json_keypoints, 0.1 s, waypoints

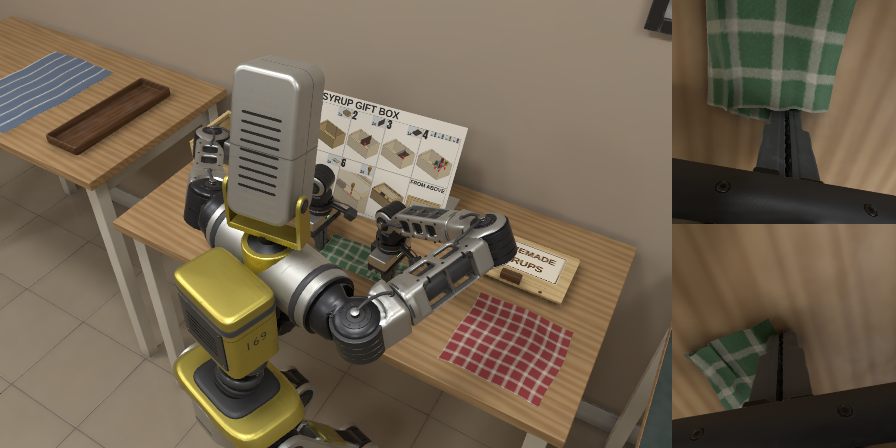R 369 -5 14, 1 1 -100, -99 -16 -1, 2. L 338 205 13, 0 0 -100, -99 -16 0, 2. Base. Camera -434 -689 1150, 50 54 -67, 73 -68 0
{"right": {"points": [367.8, -5.9, 133.8, 379.3, -3.5, 13.9, 357.8, -7.0, 13.7]}, "left": {"points": [337.6, 204.4, 133.2, 326.8, 202.8, 13.2, 348.6, 206.3, 13.3]}, "base": [0.0, 0.0, 0.000]}

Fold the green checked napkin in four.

{"right": {"points": [370.1, -4.9, 131.8, 381.1, -3.3, 11.8, 359.3, -6.9, 11.8]}, "left": {"points": [340.0, 204.4, 131.2, 327.5, 202.5, 11.3, 352.1, 206.7, 11.2]}}
